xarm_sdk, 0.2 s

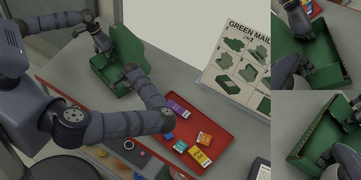R 512 -115 14, 9 -28 -95, 32 91 -24, 2, tips 14 31 124, 18 50 121, 7 45 63, -10 44 56, -22 42 51. L 565 81 56, -1 7 -100, 6 100 7, 31, tips 15 -16 124, 15 -79 125, 6 -44 74, -10 -41 66, -22 -39 60. Base. Camera -230 -676 1370, 46 32 -83, 58 -81 1
right.set_servo_cartesian([511.7, -114.9, 14.4, -165.7, 9.8, 163.1])
right.set_gripper_position(15)
right.move_thumb(14.2, 30.7, 124.0)
right.move_index(17.5, 50.0, 120.9)
right.move_middle(6.8, 44.7, 62.6)
right.move_ring(-9.8, 43.6, 55.6)
right.move_little(-22.0, 42.0, 51.1)
left.set_servo_cartesian([564.9, 81.0, 56.4, 176.1, -0.5, 176.4])
left.set_gripper_position(270)
left.move_thumb(15.1, -15.8, 124.5)
left.move_index(15.0, -79.1, 125.4)
left.move_middle(6.3, -43.6, 74.4)
left.move_ring(-9.6, -40.6, 65.8)
left.move_little(-21.7, -39.5, 59.6)
base.move(0.0, 0.0, 0.0)

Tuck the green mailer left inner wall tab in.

right.set_servo_cartesian([509.3, -117.6, 4.1, -165.3, 9.1, 163.0])
right.set_gripper_position(0)
right.move_thumb(16.0, 45.7, 119.8)
right.move_index(17.4, 51.0, 122.0)
right.move_middle(6.8, 44.7, 62.8)
right.move_ring(-9.9, 43.2, 55.6)
right.move_little(-21.7, 42.0, 51.1)
left.set_servo_cartesian([568.0, 78.1, 51.3, 174.5, -0.5, 175.9])
left.set_gripper_position(266)
left.move_thumb(15.0, -16.8, 124.5)
left.move_index(15.1, -77.9, 125.3)
left.move_middle(6.3, -43.6, 74.5)
left.move_little(-21.6, -39.5, 59.7)
